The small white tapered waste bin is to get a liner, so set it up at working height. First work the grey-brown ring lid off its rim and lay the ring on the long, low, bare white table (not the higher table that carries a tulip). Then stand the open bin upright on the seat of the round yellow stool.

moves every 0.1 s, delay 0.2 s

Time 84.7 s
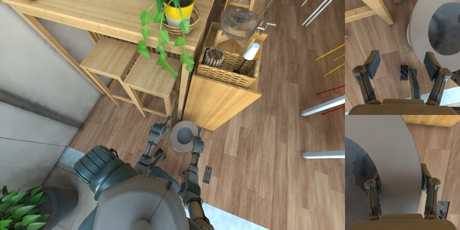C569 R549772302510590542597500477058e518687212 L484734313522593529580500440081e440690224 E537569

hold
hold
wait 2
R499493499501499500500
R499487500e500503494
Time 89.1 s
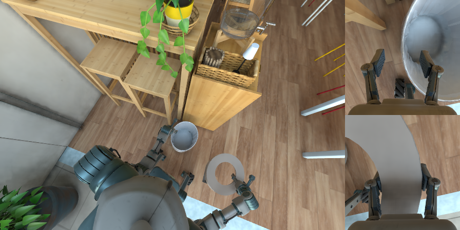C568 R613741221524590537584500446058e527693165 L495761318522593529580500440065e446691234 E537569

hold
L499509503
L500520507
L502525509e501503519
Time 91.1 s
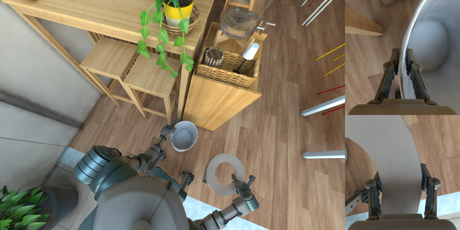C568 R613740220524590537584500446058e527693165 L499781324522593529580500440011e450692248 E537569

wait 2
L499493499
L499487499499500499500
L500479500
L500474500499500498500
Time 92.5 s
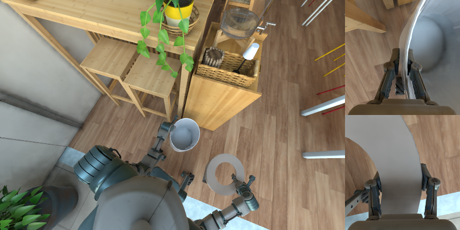C569 R613740220524590537584500446058e527693165 L496749320524593527579498438011e448691234 E537569

L495447489500501498500e490502499
L494447488e498500499
L495447488500501498500e505499500
L495448488500501498500e508499502
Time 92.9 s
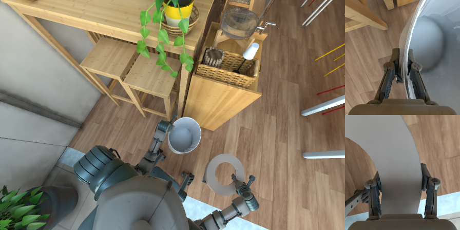C569 R612740220524590537584500446058e527693165 L494727315523593527578499437011e445691230 E537569

L495446488500501498500e511499506
L494448488
L495458490500501498500
L497469494
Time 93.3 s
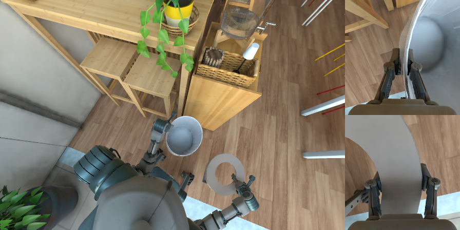C569 R612740220524590537584500446058e527693165 L492705310524593527576499435011e448690231 E537569

L499482497
L500492499499500499500
hold
hold
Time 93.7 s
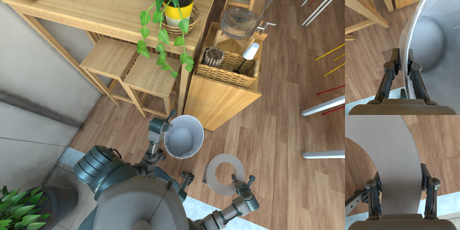C569 R612740220524590537584500446058e527693165 L490692307525593527576499435010e452690234 E537569

L499497499499500497500
R500494501e500498507 L499493499e500497503
R500488502e497494513 L500487500e500492505
R500481502e496488517 L500481501e501485504
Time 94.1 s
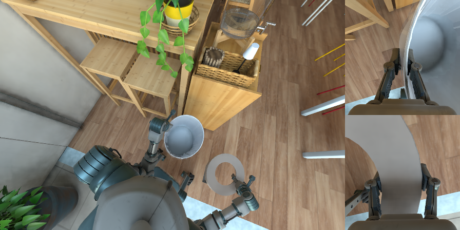C569 R612740220524590537584500446058e527693165 L490692307525593527576499434010e452690234 E537569

R500477500500500500500e495482517 L499477500499500498500e502479501
R500473501501500500500e496479517 L499473500e503476501
R500469501e496478516 L499469499499500498500e504476503
R500471500e497478514 L499471499e504476502
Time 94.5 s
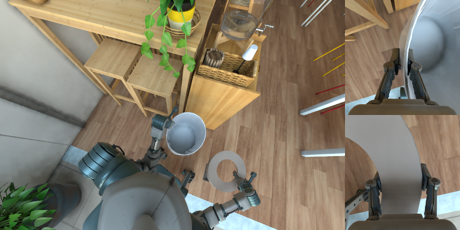C569 R617740226524589538584500446058e529695176 L494692313526593527576498434010e456691240 E537569

R499475500e498478511 L499474500e502477500
R499477499e498478509 L499477499e501477500
R499477499e498478509 L499476499e501478500
R499478500e499478508 L499478499e500478500
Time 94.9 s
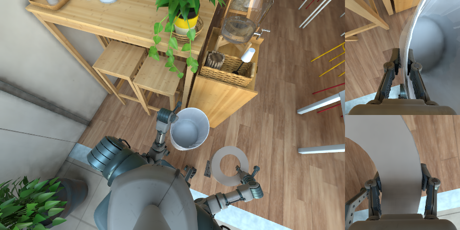C569 R623740235524589539584501446058e534696190 L501692321526593527575498434010e463692249 E537569

R499478500e499477508 L499478500e500478500
R499478499e499477508 L499477500e501477500
R499477500e499477508 L499476499e501477500
R499477500e499477508 L499477499e501477500
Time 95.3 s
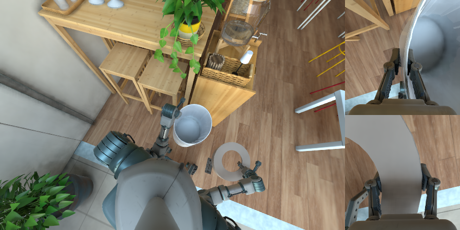C568 R629742242524589539584501446058e538697201 L506694328526593527575498434010e468693256 E537569

R499477499e499477508 L499476499e501477500
R498478499e499476508 L499478499e500477500
R498478499499500500500e499476508 L499478499e500477500
R499477499e499476509 L498477499e501477501
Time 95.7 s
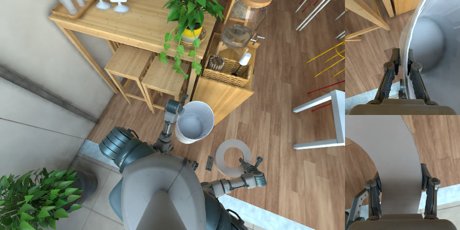C568 R633742248524589539584501446058e542697210 L511694335526593527575498434010e472693262 E537569

R499478500e499476511 L498477499e501477501
R498482499e499476511 L499481499498500499500e500478499
R498486499e500477510 L499486499e498480498
R499491499499500501500e500485510 L499491499e498488498
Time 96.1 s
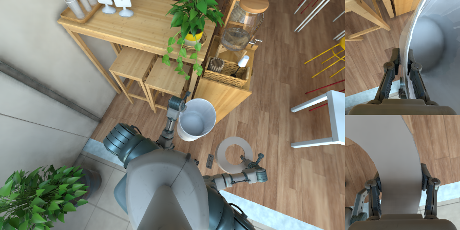C568 R637743253524589538584500446058e545696219 L515695340526593527575498434010e475693267 E537569

R498497500e500494508 L498496499e500496500
R499498500
hold
hold
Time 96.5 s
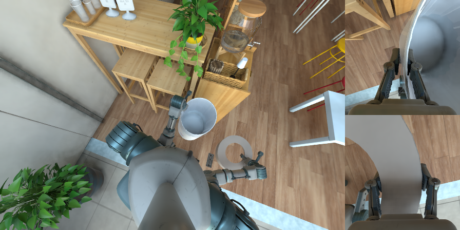C568 R639746256523590537584501446058e546695225 L517698342526593526576498434010e476693269 E537569

hold
E492495
E468480
E435460
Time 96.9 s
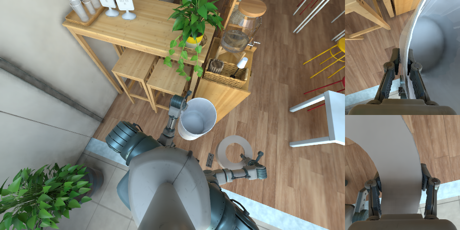C568 R639746256523590537584500446058e546695225 L517698342526593526576498434010e476693269 E537569

E405441
E389431
E392433
E415447
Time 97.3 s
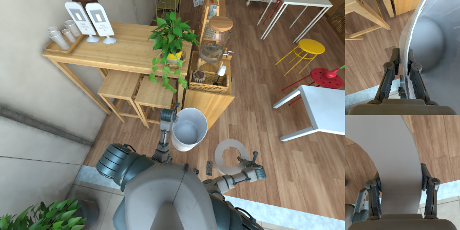C561 R632748284515590541594500465058e548697234 L494700342520593531588498452010e470695261 E524561

E449468
hold
hold
hold
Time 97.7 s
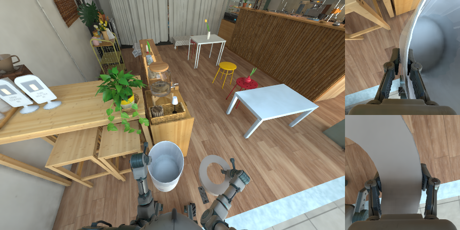C547 R603752328498590544600500504058e544701251 L453704329506593536599498489010e462699246 E502547

hold
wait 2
B500499498
B501490488
L500497499 B502476472
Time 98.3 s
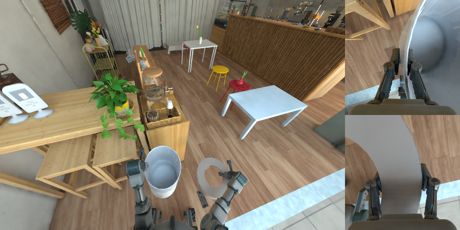C546 R600752331497590543600500507058e543701252 L450704328505593536600498492010e461699245 E500546

B503462456
B503451443
B503445435
B502444433
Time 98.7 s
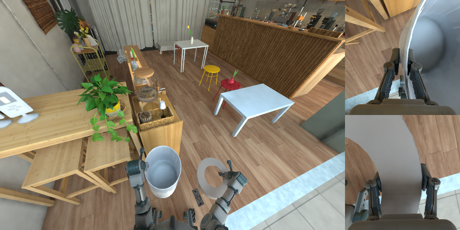C546 R604751331498590543600499506058e549701252 L454705328506593536600497492010e467699245 E500546

B502448436
B502456445
B502468459
R495495499 B501482476
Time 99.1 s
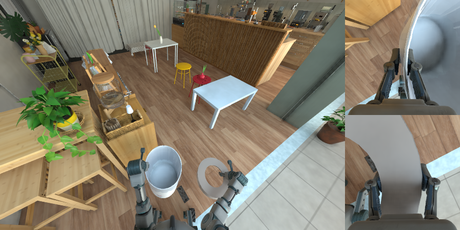C546 R600753331496590544600501507058e543701251 L450704328505593536600498492010e461699245 E500546

B502495491
B505501497
B511501496
B517499493
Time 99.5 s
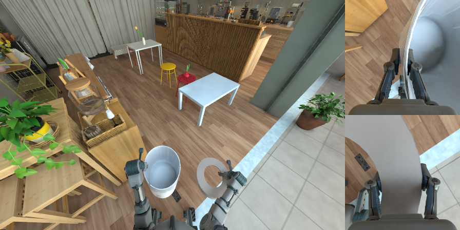C546 R596753331496590544600501507058e538701252 L446704328505593536600498492010e456700245 E500546

B523499490
B529499486
B535499483
B540500481
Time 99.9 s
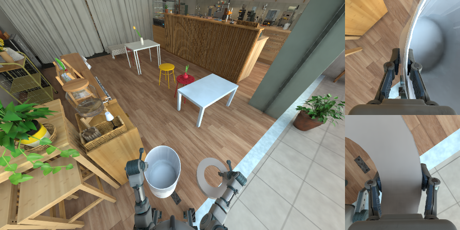C546 R600752331497590544600500507058e544701252 L450704328505593536600498492010e462700246 E500546

B545501479
B550501476
B555501474
B559501472
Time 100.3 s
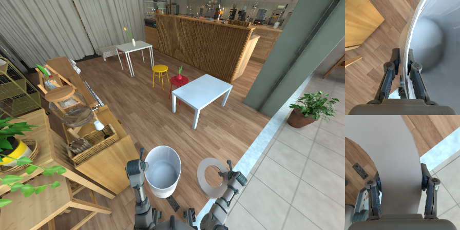C546 R600752331497590544600501507058e543701252 L450704328505593536600498492010e461699245 E500546

B563500470
B566499469
B568499468
B570499466
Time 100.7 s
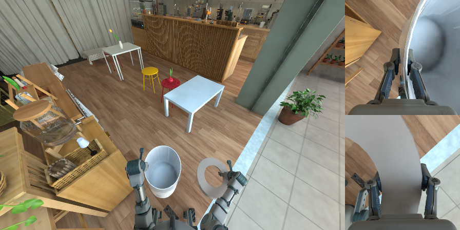C546 R600752331497590544600500507058e544701252 L450704328505593536600498492010e462699245 E500546

B572500465
B574500465
B575500465
B575499464
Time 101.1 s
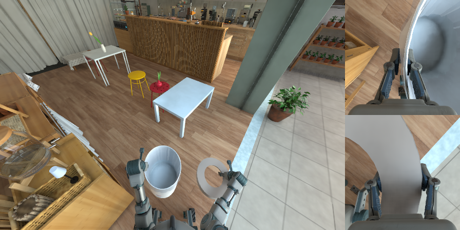C546 R600752331497590544600500507058e544701252 L450704328505593536600498492010e462699245 E500546

B574499464
B574499465
B573500466
B571500466
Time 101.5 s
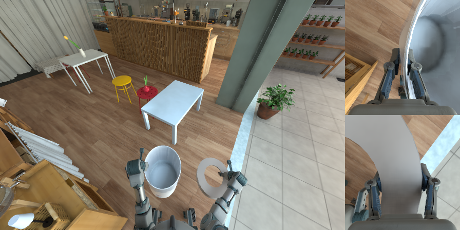C546 R600752331497590544600500507058e544701251 L451704328505593536600497492010e462699245 E500546

B568500467
B565499469
B562499471
B559500472
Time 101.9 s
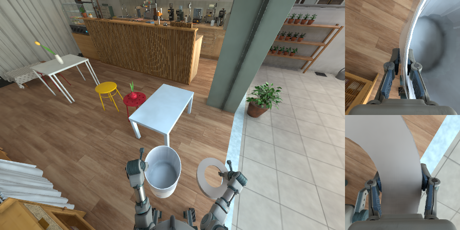C546 R600752331497590543600500507058e544701251 L450704328505593536600497492010e462699245 E500546

B555500474
B550500476
B545500478
B541501481
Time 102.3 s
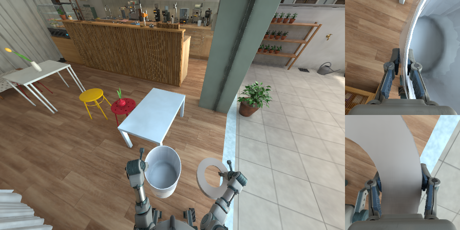C546 R600752331497590543600500507058e544701251 L450704328505593536600498492010e462699244 E500546

B535501483
B529500486
B523500489
B518500492
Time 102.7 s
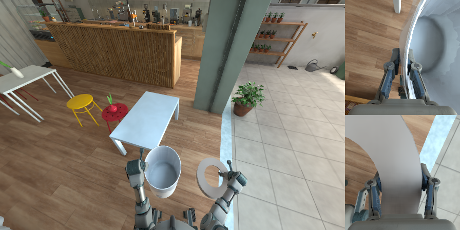C546 R600752330497590543600500507058e543701251 L450704328505593536600498492010e461699244 E500546

B511500494
B505500497
B502502500
B504506502
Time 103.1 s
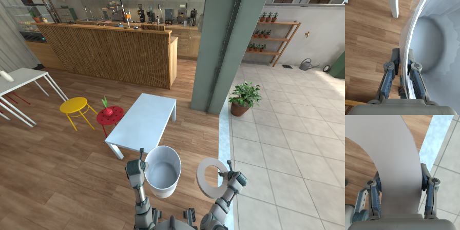C546 R600752330497590543600500507058e543701251 L450704328505593536600498492010e462699244 E500546

B507511504
B511516505
B514521506
B517526508
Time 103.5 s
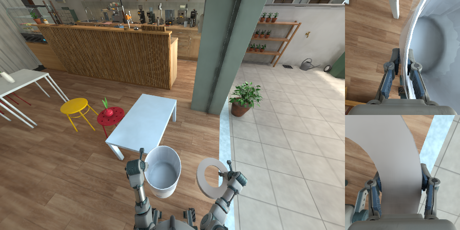C546 R598752331496590544600501507058e541701252 L449704328505593537600498492010e460700246 E500546

B520530510
B524534511
B526538512
B529541513
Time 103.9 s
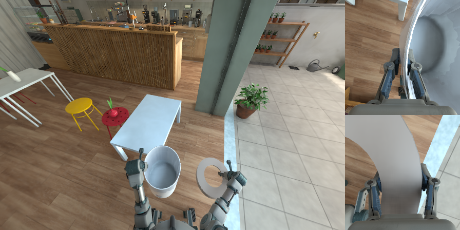C546 R598752331497590544600500507058e541701252 L449704328505593537600498492010e459700246 E500546

B531545515
B533549516
B535552516
B537555517
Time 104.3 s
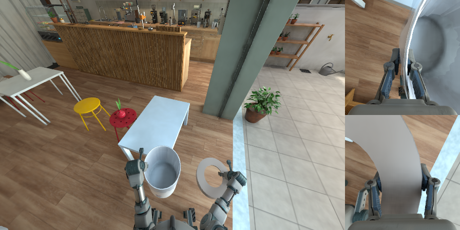C546 R598752331497590544600500507058e542701252 L449704328505593536600498492010e460700245 E500546

B538557518
B540559519
B541560519
B541561519
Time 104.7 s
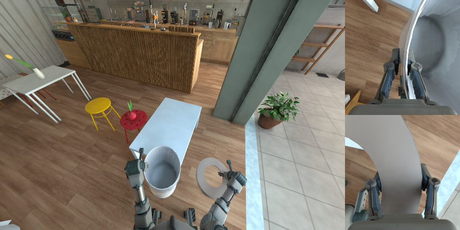C546 R598752331497590543600500507058e542701252 L449704328505593536600498492010e460700245 E500546

B541562520
B542562520
B542562520
B541561519
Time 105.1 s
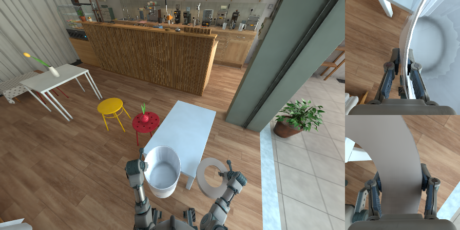C546 R599752331497590543600500507058e542701252 L449704328505593536600498492010e460700245 E500546

B541561519
B540559519
B539557518
B537555517
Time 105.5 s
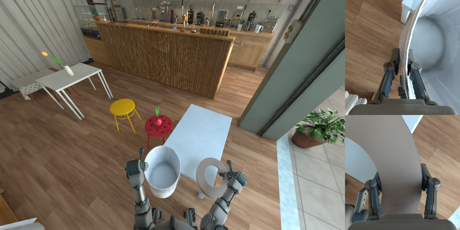C546 R599752331497590543600500507058e543701252 L450704328505593536600498492010e461700245 E500546

B535553517
B533550516
B532546515
B530543514
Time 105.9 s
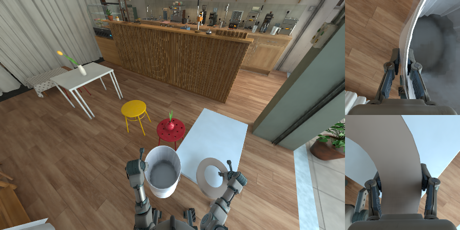C546 R600752331497590543600500507058e544701251 L450704328505593536600498492010e462699245 E500546

B527539513
R501498499501500501500 B524535511
B521531510
B518527508
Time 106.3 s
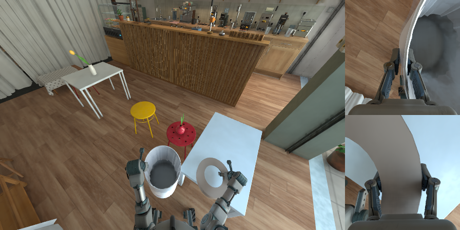C546 R600752331497590543600500507058e544701251 L451704328505593536600497492010e462699244 E500546

B515522507
B511517505
B508512504
B505507502
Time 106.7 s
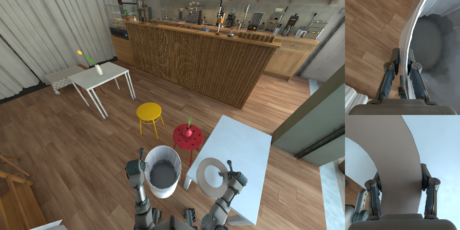C546 R601752331497590544600500507058e545701251 L451704328505593536600497492010e463699245 E500546

R501499499
hold
hold
hold
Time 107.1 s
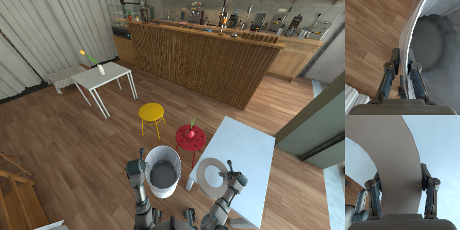C546 R601752331497590544600500507058e545701251 L451704328505593536600497492010e463699245 E500546

hold
hold
hold
R505500500500504500500
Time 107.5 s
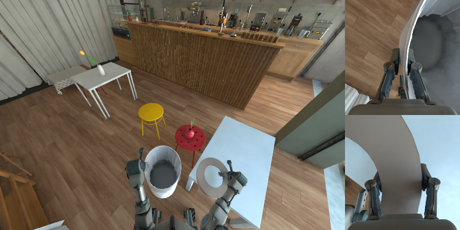C546 R600752331496590544600501507058e543701252 L450704328505593536600498492010e461699245 E500546

R511503501500509500500
R517506503500514500500
R521509503500517500500
R524509503500519499500
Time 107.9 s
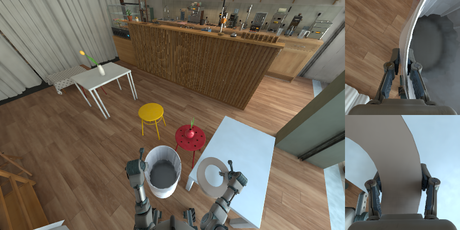C546 R602753332499590544600501500058e544701253 L450704328505593536600498492010e461700245 E500546

R525509503499519499500
R525509504499519499500
R524509503500519499500
R520509502500520499500
